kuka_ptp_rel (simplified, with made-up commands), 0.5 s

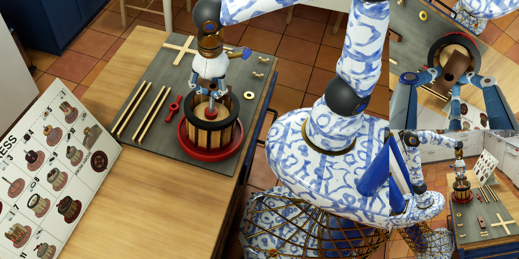R joints -45 4 -27 110 -5 69 -71, 403 95 243, -1 -12 -99, -2 99 -12, 29, tips 0 -34 147, 10 12 142, -12 12 142. Torso joints 595. Base. Camera 205 748 938, 22 -58 -79, -94 -35 0

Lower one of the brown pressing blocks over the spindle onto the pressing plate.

PTP_REL {A1 1.26, A2 0.99, A3 -0.22, A4 2.70, A5 2.70, A6 -4.36, A7 -2.81}
GRIP(14.0)
SET_index({index_x 1.2, index_y -0.3, index_z 0.2})
SET_middle({middle_x -0.9, middle_y -0.2, middle_z 0.2})
